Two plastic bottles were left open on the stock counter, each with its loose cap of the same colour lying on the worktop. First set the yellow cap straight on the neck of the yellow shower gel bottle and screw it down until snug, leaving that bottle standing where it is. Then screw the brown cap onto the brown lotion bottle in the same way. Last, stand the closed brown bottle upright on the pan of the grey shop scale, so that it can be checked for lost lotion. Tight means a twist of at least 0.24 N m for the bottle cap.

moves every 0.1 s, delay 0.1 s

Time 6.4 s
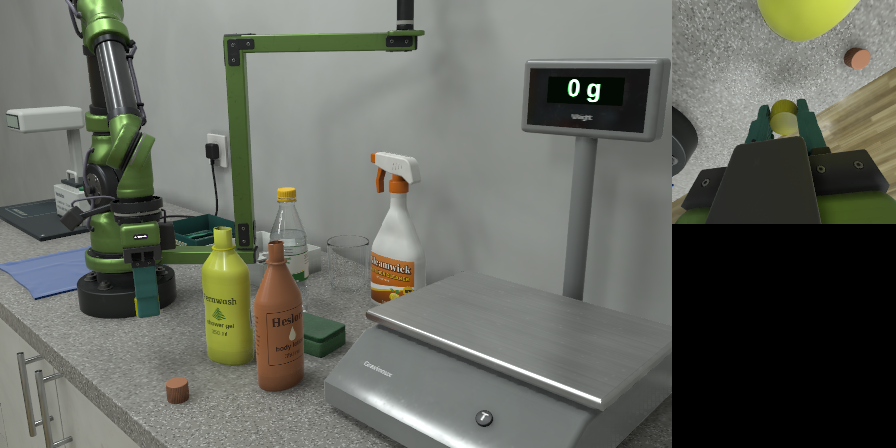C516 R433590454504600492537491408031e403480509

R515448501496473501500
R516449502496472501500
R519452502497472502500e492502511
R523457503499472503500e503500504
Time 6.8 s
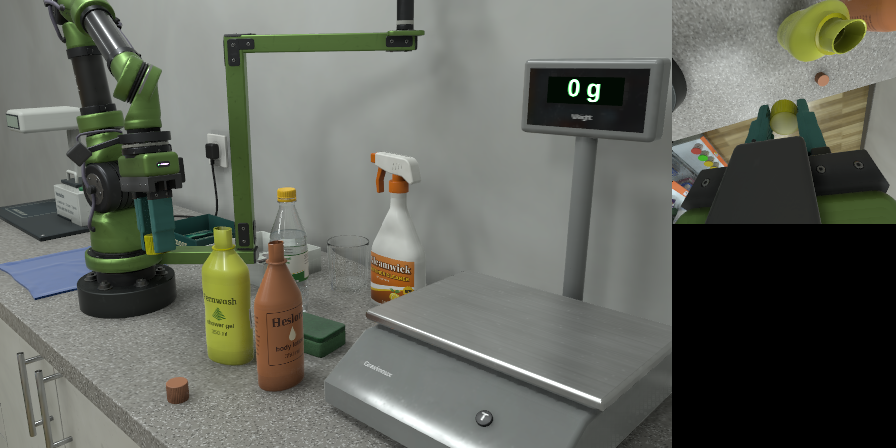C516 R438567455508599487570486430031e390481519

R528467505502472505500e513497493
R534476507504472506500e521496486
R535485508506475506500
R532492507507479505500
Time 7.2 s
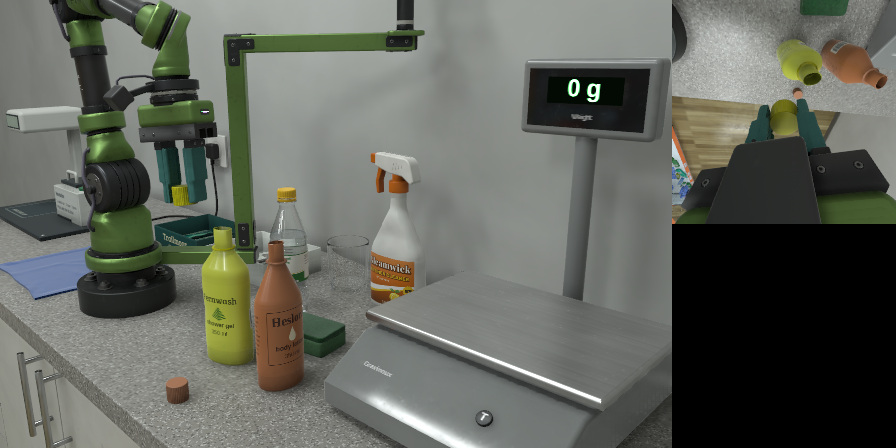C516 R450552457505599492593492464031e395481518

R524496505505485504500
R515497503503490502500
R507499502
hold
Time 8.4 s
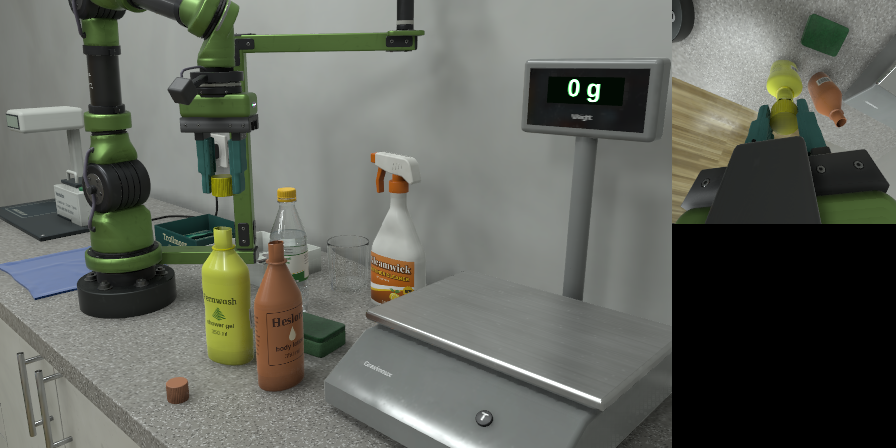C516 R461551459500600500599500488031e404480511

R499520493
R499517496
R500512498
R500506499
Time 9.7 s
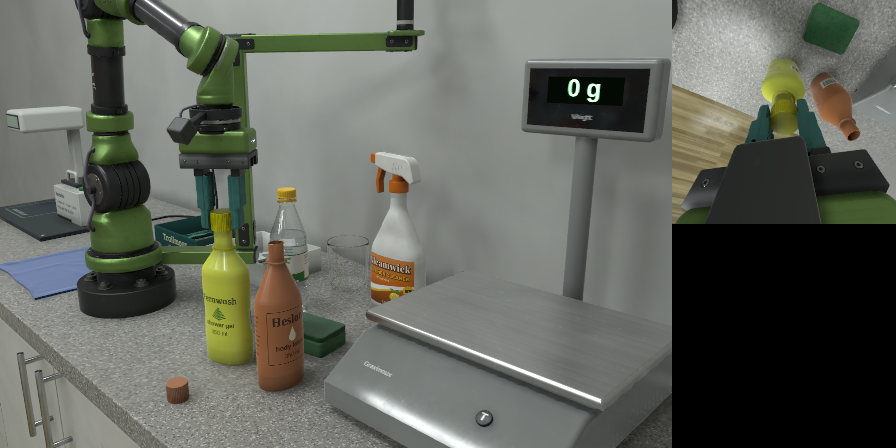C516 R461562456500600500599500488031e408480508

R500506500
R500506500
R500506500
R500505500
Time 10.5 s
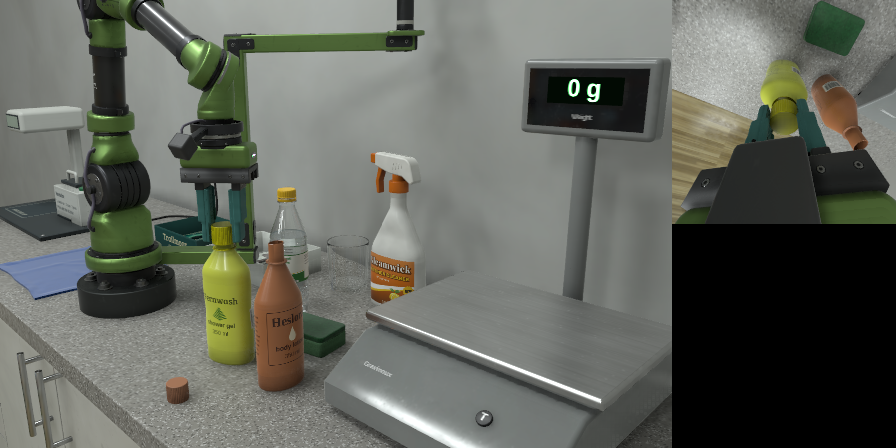C516 R461566456500600500599500488031e409481507

hold
hold
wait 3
R500502500
R499504500500503500500
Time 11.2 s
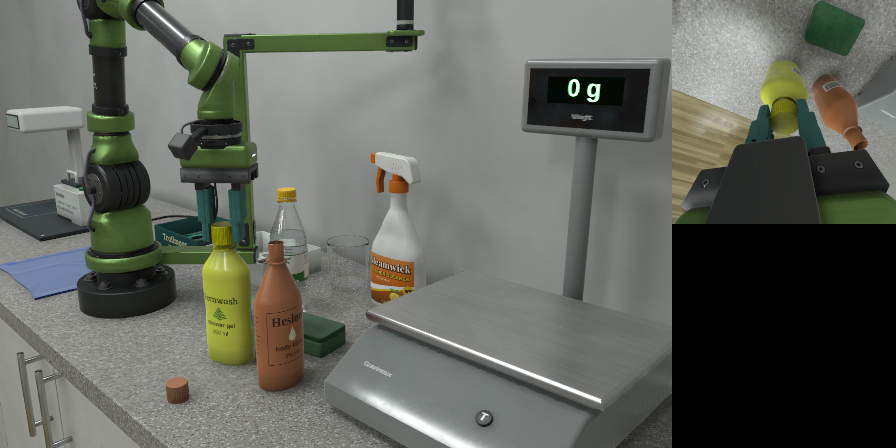C516 R461566456500600500599500488031e409481507

R499506501500519500500
R499507501500537500500
R499508501501550500500
R499508500501557500500
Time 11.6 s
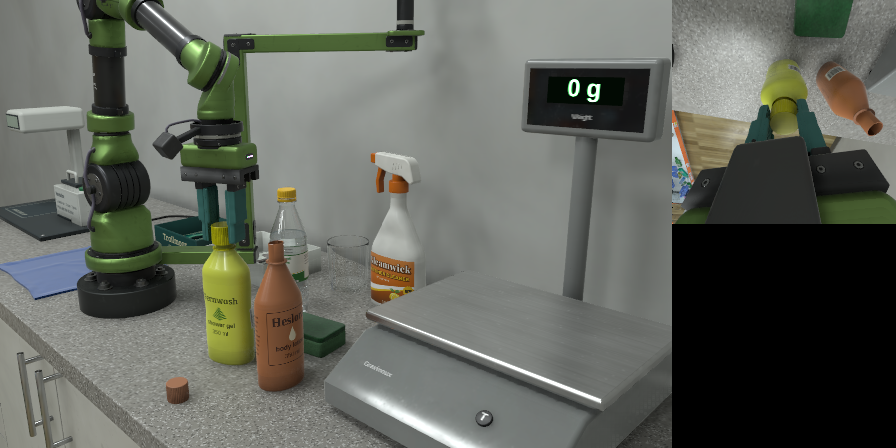C516 R461566456500600500588499453031e409481507

R499508501501560500500
R499508501500560500500
R499509501500560500500
R499509501501560500500
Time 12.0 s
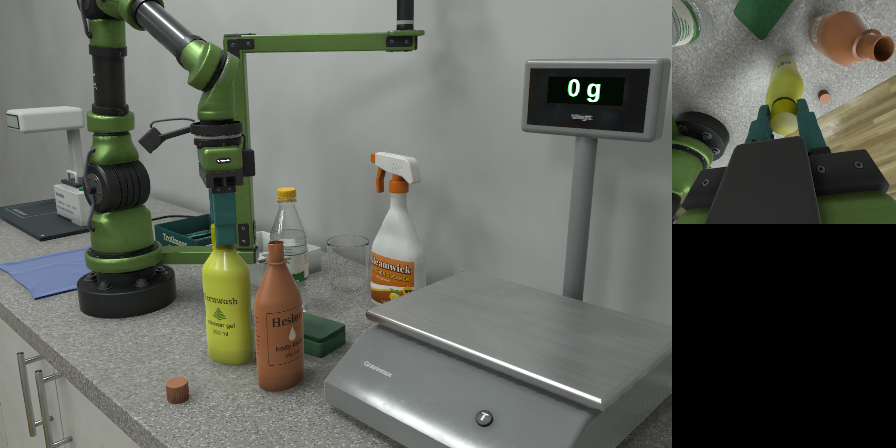C516 R461567455500600499521499402031e409481507

R499509501501561500500
R499509501501561500500
R498509501500560500500
R498509502500560500500
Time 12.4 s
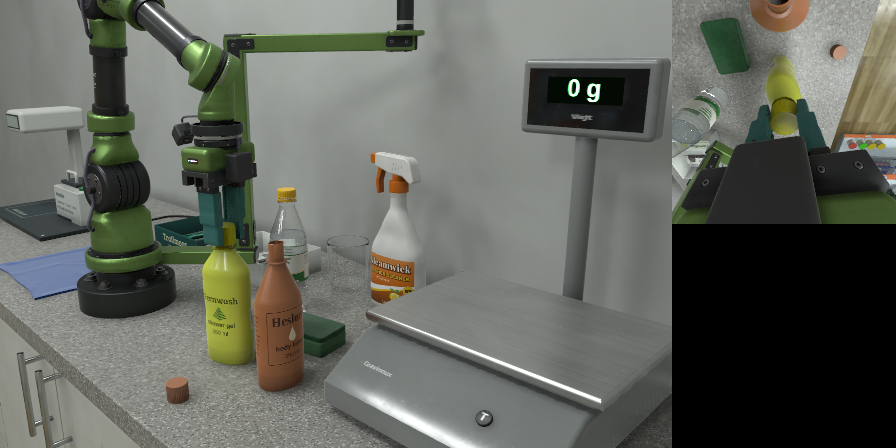C516 R461567455500600500437500422031e409481506

R499509502501561500500
R499509501501561500500
R499509502500560500500
R499509502500560500500
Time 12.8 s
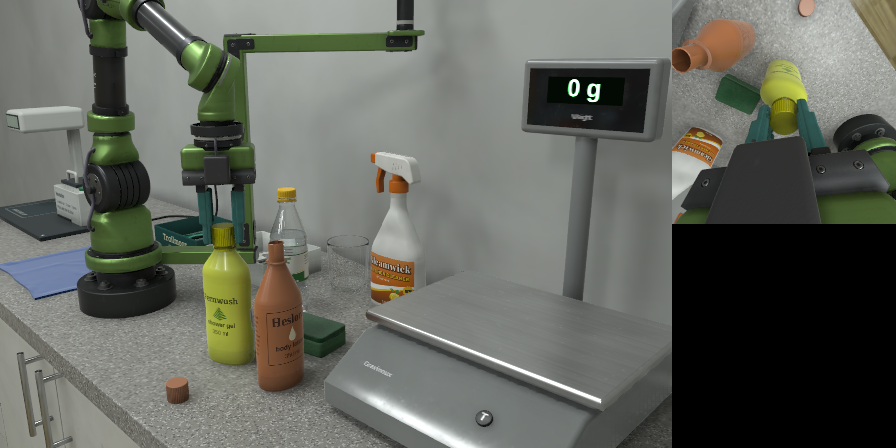C516 R461567455500600500400500500031e410481506

R499510502500561500500
R499510502500561499500
R499510502500560500500
R499510501501556500500
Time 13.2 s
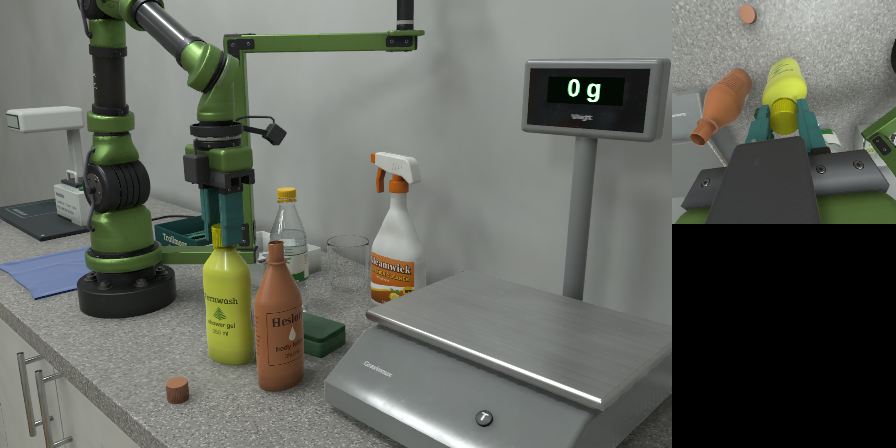C516 R460567455500600500437500578032e409481507

R499510501500536500500
R499510502500514500500
hold
hold
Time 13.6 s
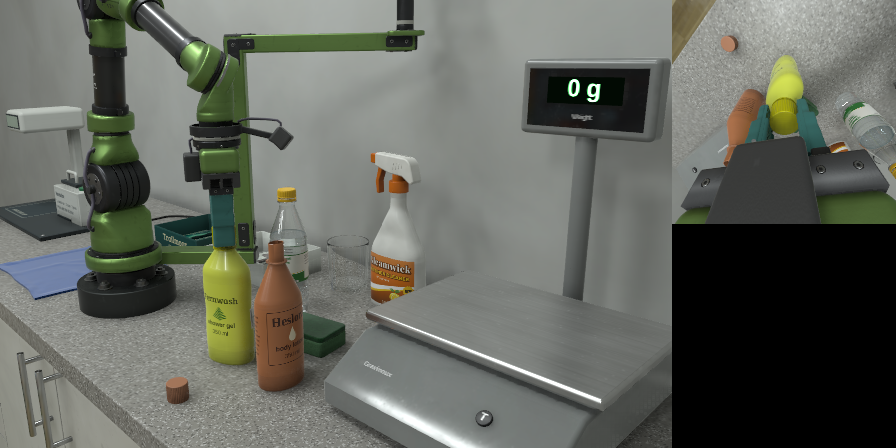C516 R460567455500600500475500597031e409481507

R499507501
R499504501
R500502500
R500501500500498500500
R500500500500483500500
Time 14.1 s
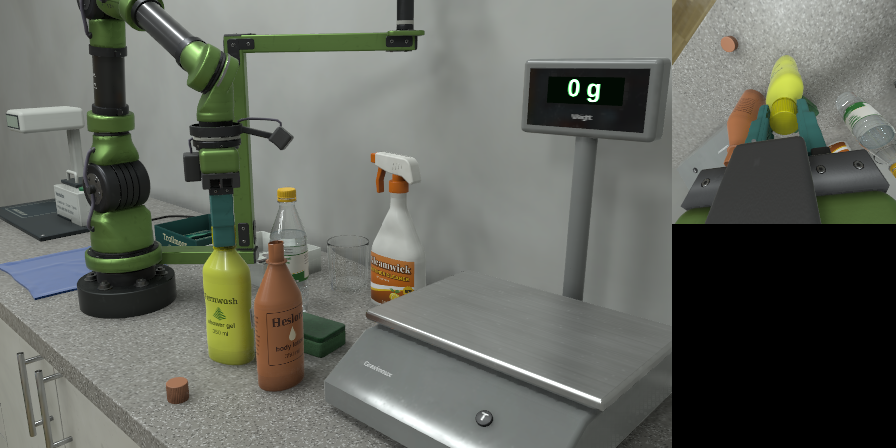C516 R460567455500600500475500597031e409481507

R500500500500469500517
R500500500500477500500
R499500500500491500500
hold
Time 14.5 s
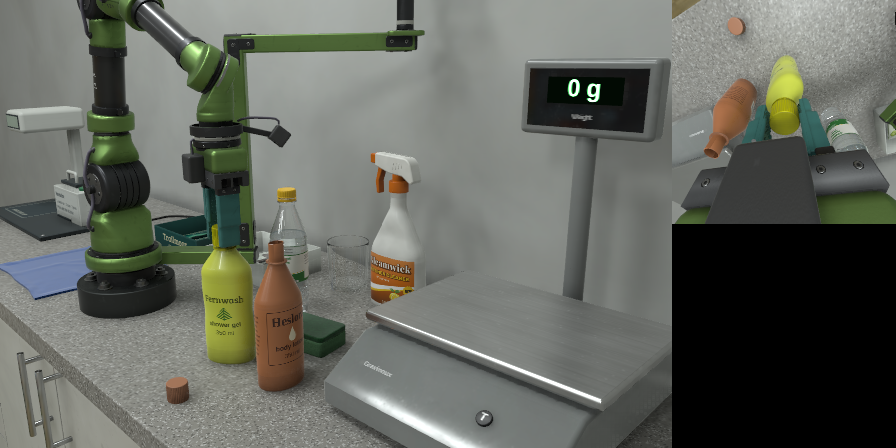C516 R460567456500600500447500585044e409481507

R500500500500496500500
R501500500500477500500
R501500500500456500500
R500500500500445500500
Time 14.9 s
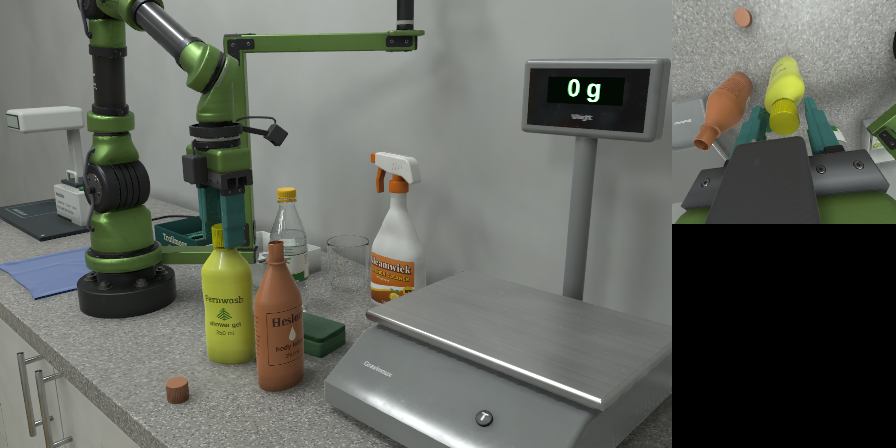C516 R460567455500600500428500570048e409481507

R500500500500443500500
R500500499500443500500
R500500499500443500500
R500500500500443500500
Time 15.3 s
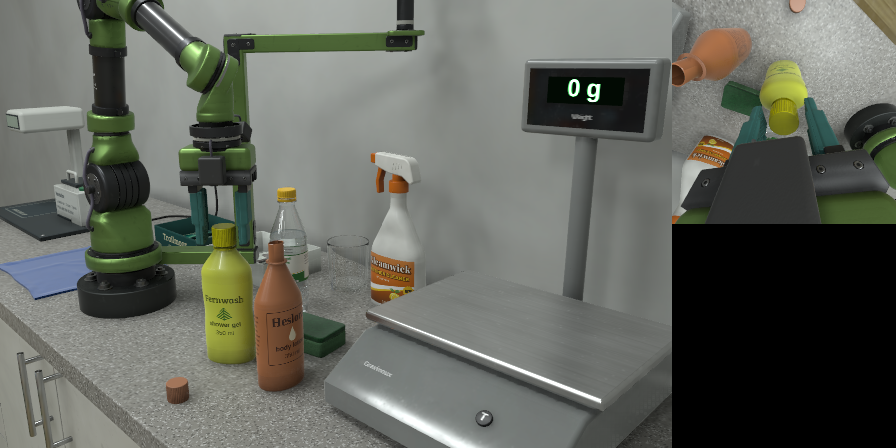C516 R460567455500600500400500492048e409481506

R500500501500443500500
R500500500500443500500
R500500500500443500500
R500500500500443500500
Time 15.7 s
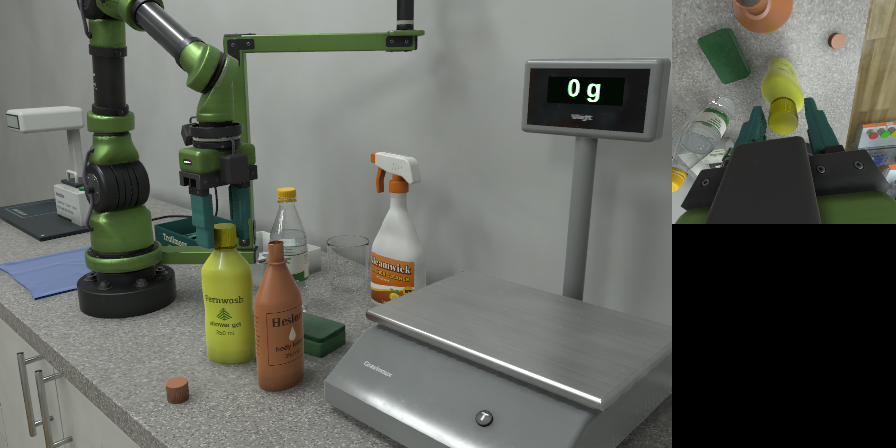C516 R460567455500600500440500420048e409481506

R500500500500443500500
R500500500500443500500
R500500500500443500496
R500500500500443500500
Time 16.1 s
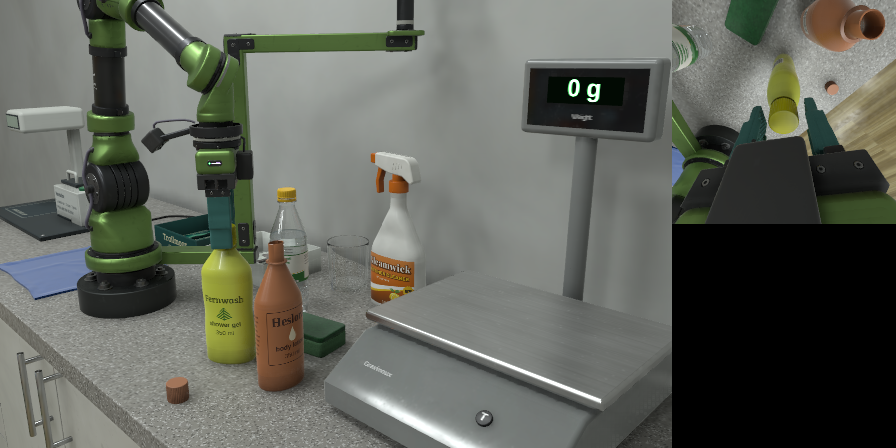C516 R460567455500600500521500402048e409481506

R500500500500442500500
R500500500500442500506
R500500500500447500460
R500500500500467500460
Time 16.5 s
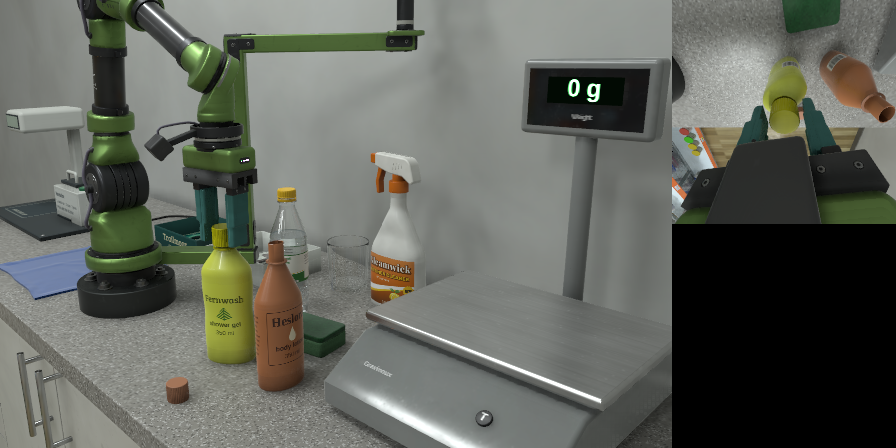C516 R460567455500600500587500451044e409481506

R500500500500488499460
hold
R500500500500500500460
R500500500500500500490
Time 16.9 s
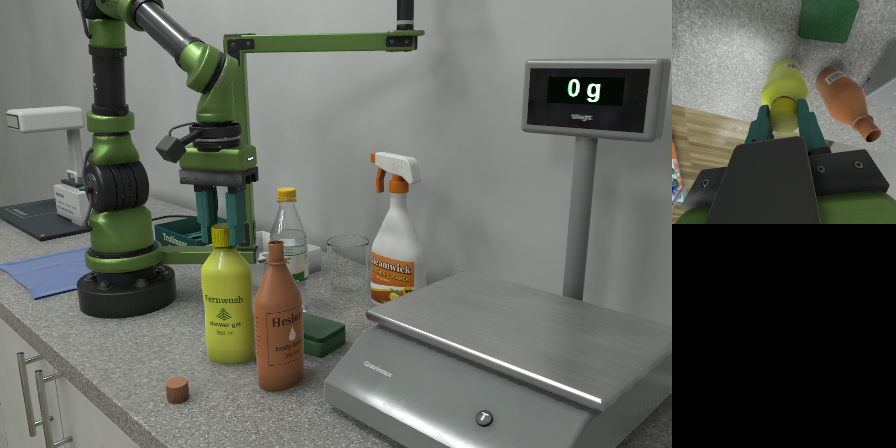C516 R460567455500600500595500469032e409481506

R500500500500500500490
R499503501500500500490
R499506501
R498508501
R498511502
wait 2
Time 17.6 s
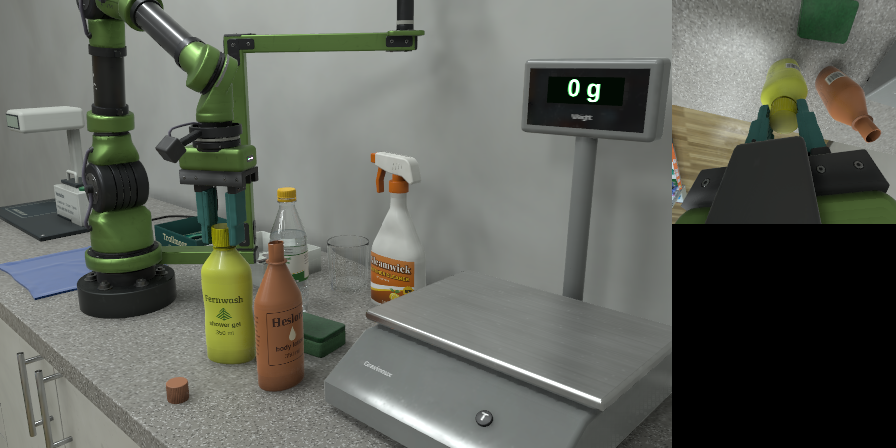C516 R460567455501600500595499470031e409481506

R498513502500514501500
R498514502500529501500
R498515502501544500500
R498515502501551500500
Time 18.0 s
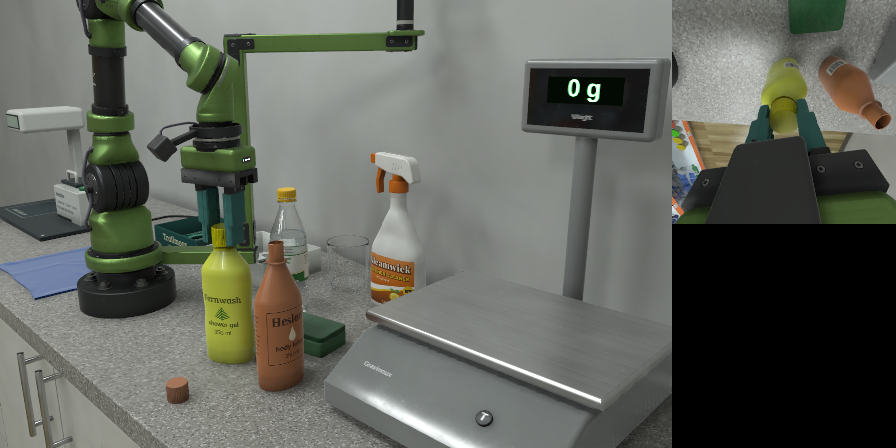C516 R460567456501600500583499445031e409481507

R498515502501536501500
hold
hold
hold
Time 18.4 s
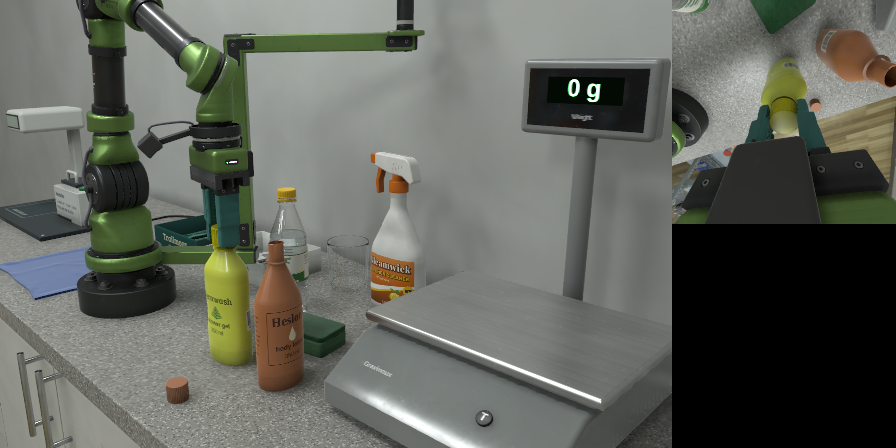C516 R460567455501600499555499416031e409481507

R499511501
R499506501
R499503501
R499501500500501500518
R500500500
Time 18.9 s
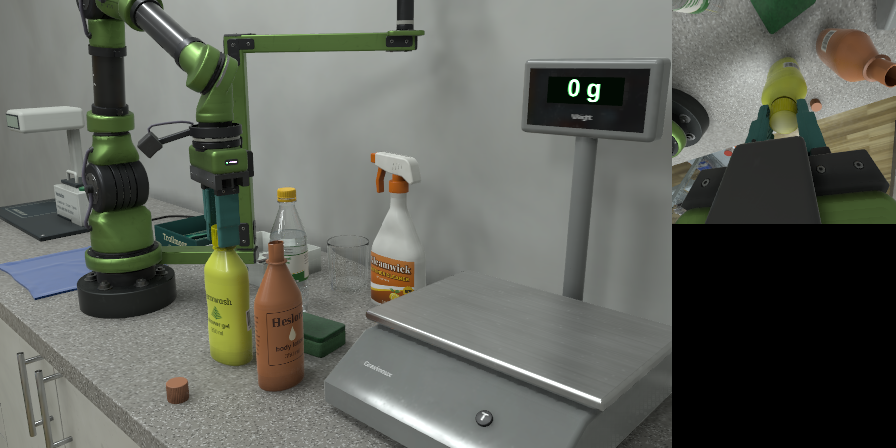C516 R460567455500600500554500416031e409481506

hold
R500500500
hold
hold
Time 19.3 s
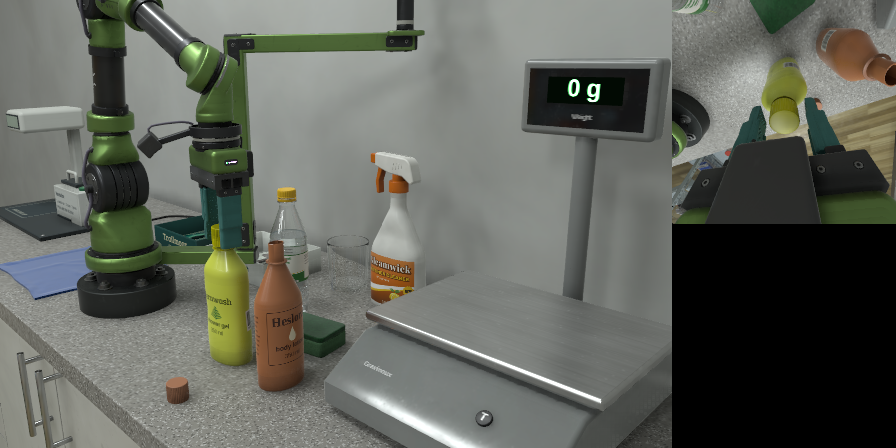C516 R460567455500600500554500416049e409481506

R500499500
R500495500
R500490499500499500509
R498484495499496500500
R495480488497491499514
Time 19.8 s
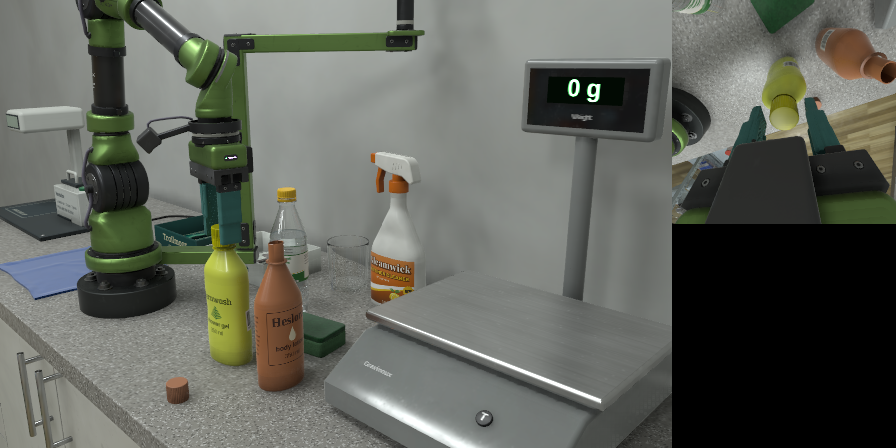C516 R460565455500600500554500416049e408481507

R491481476493482497500
R487487465490473496516
R484500459489469497500
R484513460490470499500
